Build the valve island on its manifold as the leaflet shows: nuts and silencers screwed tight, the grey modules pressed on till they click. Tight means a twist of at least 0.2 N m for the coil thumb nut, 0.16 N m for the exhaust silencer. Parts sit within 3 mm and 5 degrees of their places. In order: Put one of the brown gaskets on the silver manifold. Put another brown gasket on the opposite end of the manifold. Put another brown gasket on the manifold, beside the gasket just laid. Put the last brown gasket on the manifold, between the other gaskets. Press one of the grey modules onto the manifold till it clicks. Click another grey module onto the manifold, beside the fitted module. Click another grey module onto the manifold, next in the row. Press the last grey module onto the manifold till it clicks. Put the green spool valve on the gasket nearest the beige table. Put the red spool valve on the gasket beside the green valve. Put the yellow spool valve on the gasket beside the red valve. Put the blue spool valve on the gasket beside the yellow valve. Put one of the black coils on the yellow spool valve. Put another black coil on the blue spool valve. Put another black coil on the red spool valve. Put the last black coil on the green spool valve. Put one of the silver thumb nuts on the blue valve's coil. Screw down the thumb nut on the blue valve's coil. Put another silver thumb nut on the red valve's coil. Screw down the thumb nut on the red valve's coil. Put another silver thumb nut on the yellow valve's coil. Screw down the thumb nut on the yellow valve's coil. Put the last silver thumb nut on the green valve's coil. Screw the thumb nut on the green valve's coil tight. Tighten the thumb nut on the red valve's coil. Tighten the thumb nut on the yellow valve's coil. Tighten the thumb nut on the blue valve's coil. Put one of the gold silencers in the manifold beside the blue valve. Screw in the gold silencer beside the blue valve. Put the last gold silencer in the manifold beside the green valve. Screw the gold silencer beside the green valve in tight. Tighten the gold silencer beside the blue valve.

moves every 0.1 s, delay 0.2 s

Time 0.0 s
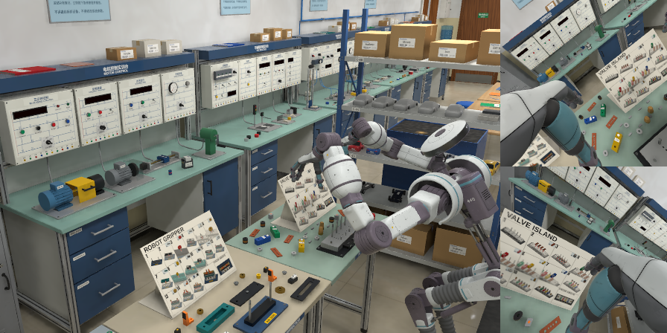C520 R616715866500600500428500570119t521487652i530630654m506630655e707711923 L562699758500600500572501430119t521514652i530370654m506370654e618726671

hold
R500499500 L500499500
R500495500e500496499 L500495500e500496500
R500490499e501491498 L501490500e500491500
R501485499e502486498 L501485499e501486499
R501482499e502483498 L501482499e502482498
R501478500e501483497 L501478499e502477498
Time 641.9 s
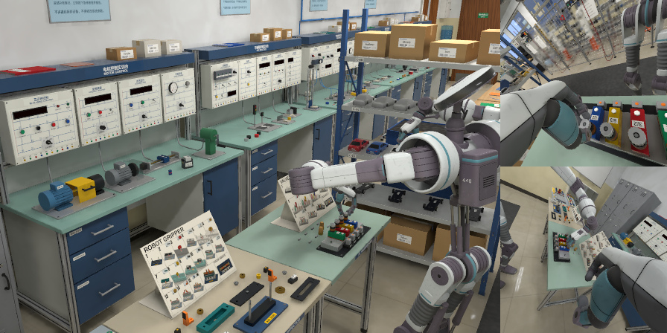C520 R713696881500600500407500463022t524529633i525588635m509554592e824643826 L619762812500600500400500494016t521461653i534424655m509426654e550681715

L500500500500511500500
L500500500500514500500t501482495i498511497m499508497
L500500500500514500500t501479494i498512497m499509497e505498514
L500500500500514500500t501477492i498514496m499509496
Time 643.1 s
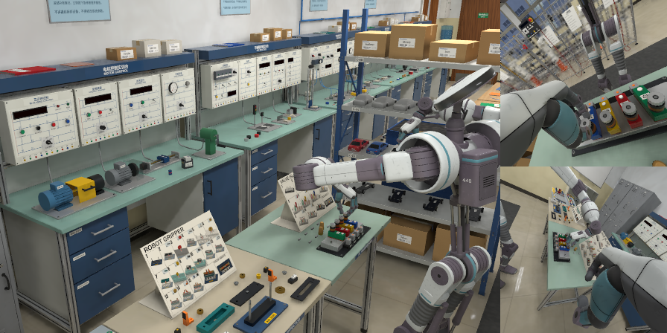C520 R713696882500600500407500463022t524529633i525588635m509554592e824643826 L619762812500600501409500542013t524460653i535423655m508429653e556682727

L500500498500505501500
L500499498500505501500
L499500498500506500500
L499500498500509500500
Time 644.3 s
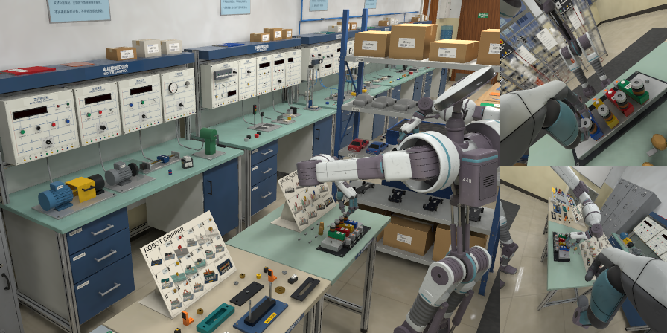C520 R714696882500600500407500463022t524529633i525588635m509554592e824643826 L620762813500600500426500568011t518458652i535422655m508432652e561681736

Lt504480494i497517494m501501500
hold
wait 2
L498500497500506500500t505480493i496518494
L498500497500512500500
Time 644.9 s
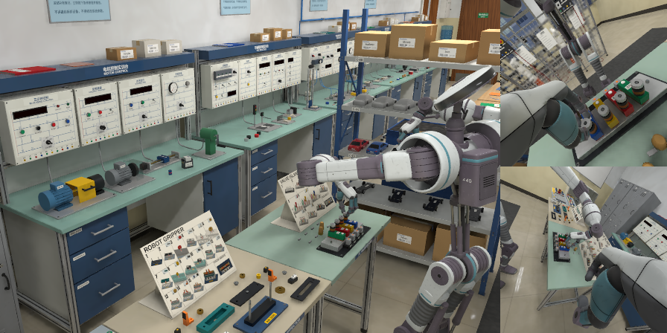C520 R714696882500600500407500463022t524529633i525588635m509554592e824643826 L620762813500600500426500568011t518458652i535422655m509431652e561681736

L498500497500514500500e504494510
L497500497500514501500
L497500497500515501500t504479493i497519493m500499500
L497500497500514501500
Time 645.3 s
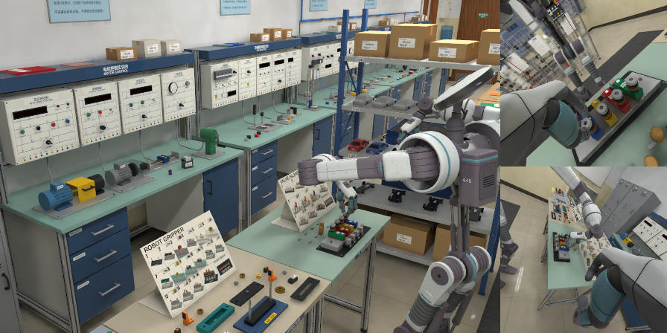C520 R714696882500600500407500463022t524529633i525588635m509554592e824643826 L620762813501600500437500578012t520459652i534422655m508432652e562680740

L497500497500509500500
hold
L497500498
hold
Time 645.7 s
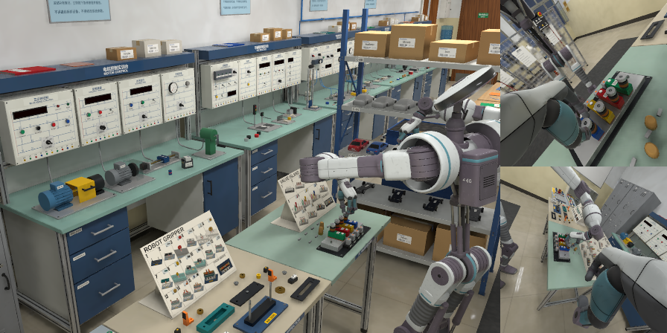C520 R714696882500600500407500463022t524529633i525588635m509554592e824643826 L620762813500600500449500586013t522460653i533422655m508431652e564679742

hold
L500500499500500500500
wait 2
Lt501478493m500500501
L500500500
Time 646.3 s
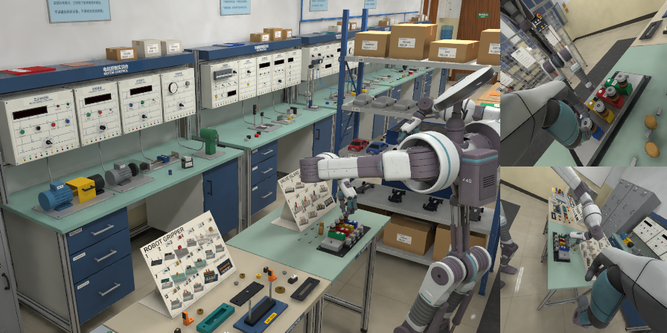C520 R713696881500600500407500463022t524529633i525588635m509554592e824643826 L620762813501600500450500586013t522460653i534422655m508431652e564679743

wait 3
Lt501485495i498514496
Lt500496499i499504499
Lt500501500i500499500
Lm500499500
Lt500501500m500498500
Li500500499
Lt500503500i500497500m500496500
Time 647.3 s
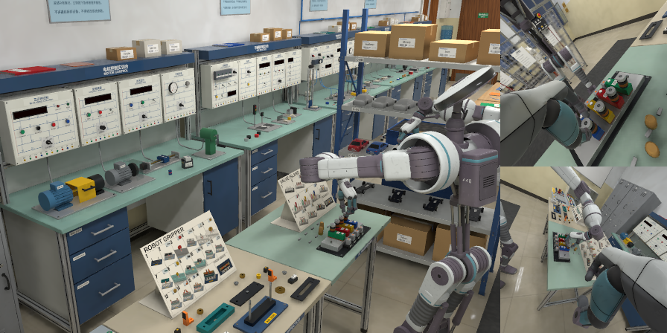C520 R713696881500600500407500463022t524529633i525588635m509554592e824643826 L620761813501600500450500586017t522462653i534419656m508430653e564679743

Lt500507500i500494500m500488501
Lt500510500i500492499m500482501
Lt500506500i500496499m501488501
Lm501495500
Li500501500
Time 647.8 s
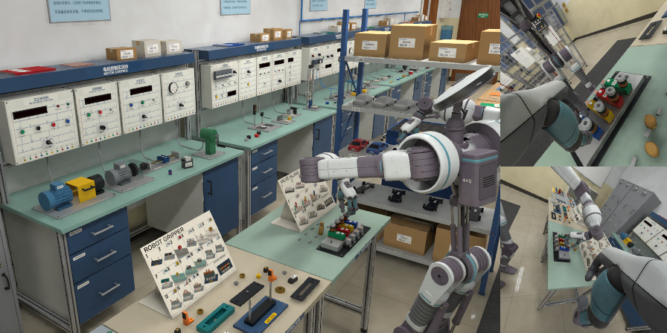C520 R713696881500600500407500463022t524529633i525588635m509554592e824643826 L620762813501600500450500587032t521468653i534414655m508418654e564679743

L500499500500499500500t500501500i499500500
L498496499500495501500i500499500m500499500
L497493498500490501500i500499500
L497495498500485501500
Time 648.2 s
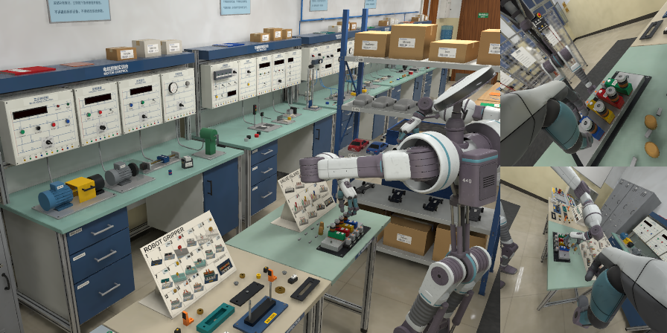C520 R713696881500600500407500463022t524529633i525588635m509554592e824643826 L620761813501600500449500586038t521471653i533413654m509413654e564679743

L498499498500482500500
L499500499500481499500
L499500500500481500500i500501500e491500484
L499500500500481500500
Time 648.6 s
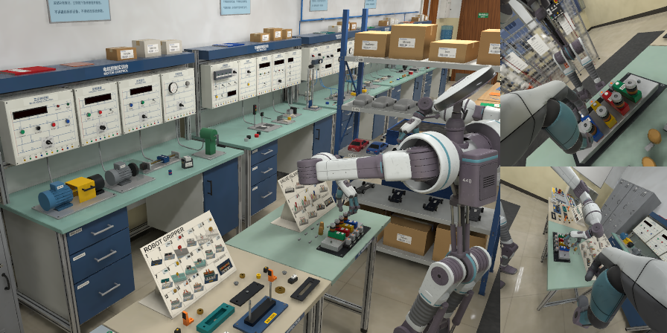C520 R713696881500600500407500463022t524529633i525588635m509554592e824643826 L619760812499600500431499573039t521472653i534412654m509412654e561680738

L500499500500481500500
L500500499500481499500
L499500500501481499500
L498501499501480500500e490499480
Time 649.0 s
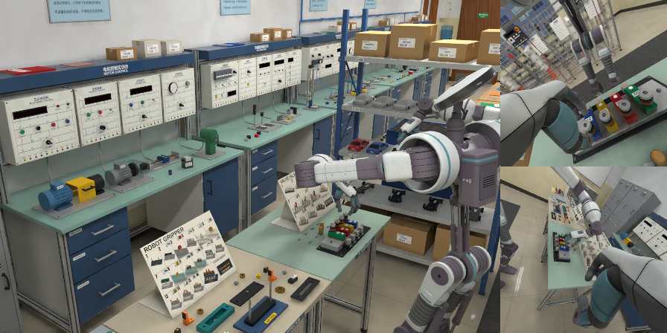C520 R713696881500600500407500463022t524529633i525588635m509554592e824643826 L619760812499600499414499551039t521472653i534413654m509412654e558680732

L499500499501481500500
L499499500501481500500
L500500499500481499500
L500500499500483499500
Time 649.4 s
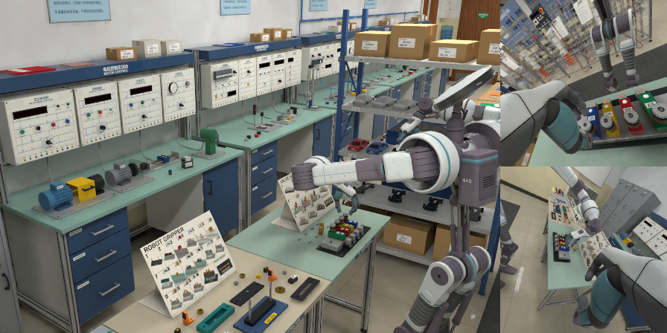C520 R713695881500600500407500463022t524529633i525588635m509554592e824643826 L619759812499600500403499525039t521472653i534413654m509412654e554680724

L499500499501485500500e493498485
L499500500501488500500
L500500500500490500500
L500500500
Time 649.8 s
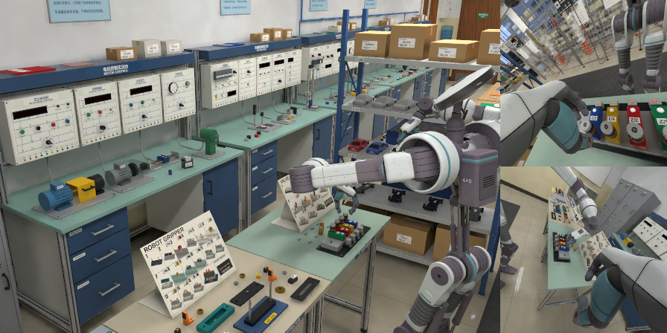C520 R713696881500600500407500463022t524529633i525588635m509554592e824644826 L618760812499600500400499499039t521472653i534413654m509412654e551680716

hold
hold
L500500500501500499500
L501502501
L502503502501500499500
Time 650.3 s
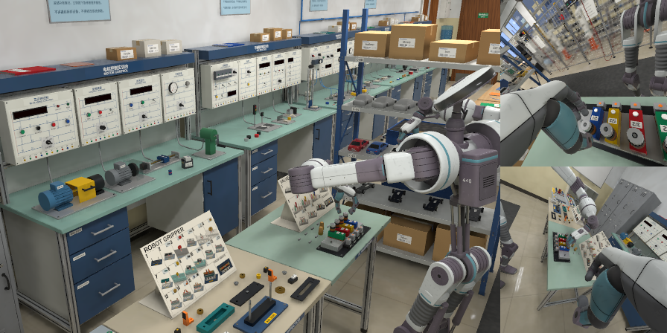C520 R713696881500600500407500463022t524529633i525588635m509554592e824643826 L619760812499600499400499495039t521472653i534413654m509412654e550680715

L502504502
L501504501
L500503500
L500502500
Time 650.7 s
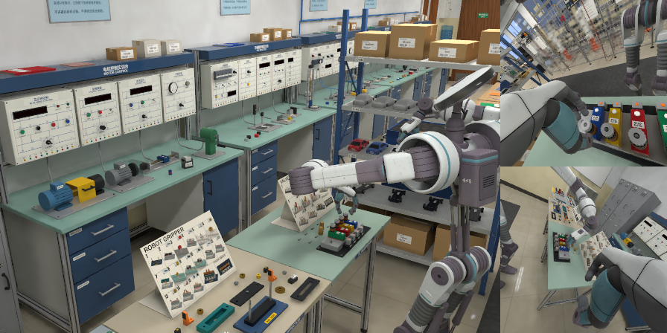C520 R713696881500600500407500463022t524529633i525588635m509554592e824643826 L619761812500600501400500495039t521472653i534413654m509412654e550682715

Lt500499500i500501500m500501500
Lt500496500i500504500m500504500
Li500504500
Lt500496500i500505500m500504500
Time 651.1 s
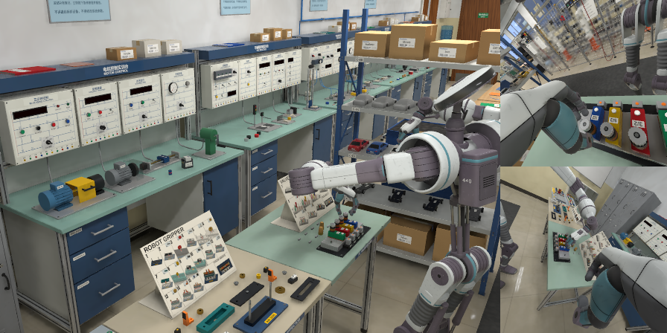C520 R713696881500600500407500463022t524529633i525588635m509554592e824643826 L619762812500600501400500495039t521472653i534413654m509412654e551682715

Lt500496500i500505500m500504500
Li500505500m500504500
Lt500497500i500505500m500504500
Lt500497500i500505500m500504500
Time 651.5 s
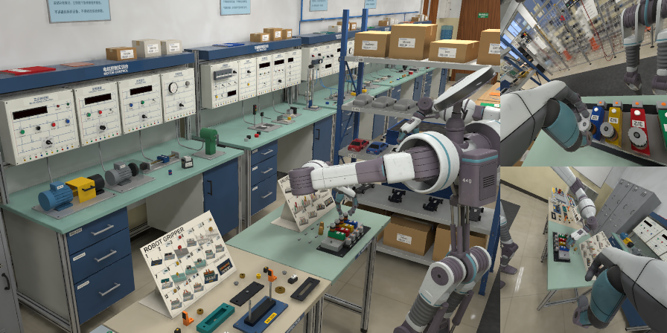C520 R713696881500600500407500463022t524529633i525588635m509554592e824643826 L619762812500600501400500495028t521467653i534419655m509417654e551682715

Lt500496500i500505500m500504500
Lt500496500i500499500m500504500
Lt500501500m500504500
Lm500504501
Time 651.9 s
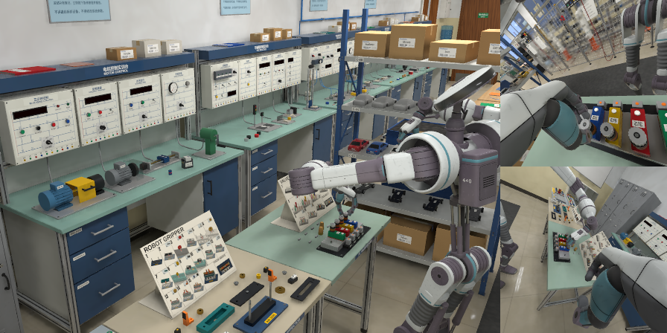C520 R713696881500600500407500463022t524529633i525588635m509554592e824643826 L619762812500600501400500495020t522463653i534423655m509423654e551682715

Lt500498500i500502500m500499500
Lt501491498i499505499m500502498
Lt501487497i499507498m500504497
L500500500500501500500
L500500500500505500500t501487496i499507497m499505498
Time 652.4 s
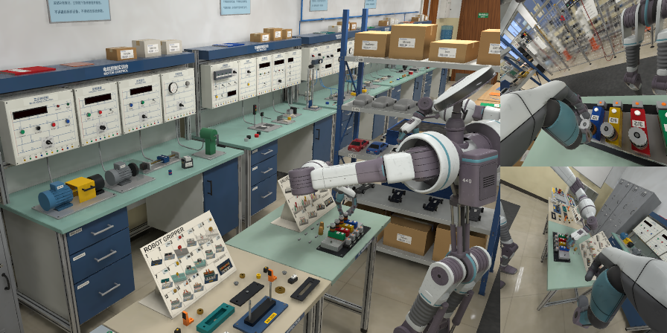C520 R713696881500600500407500463022t524529633i525588635m509554592e824643826 L619762812500600501400500495017t522462653i534423655m509426654e551682715

L500500500500510500500t501484496i499508498m499506498
L500500500500513500500t501483495i499509497e505499513
L501500500500514500500m500506498
L501500500500514500500t501481494i498511496m500507497
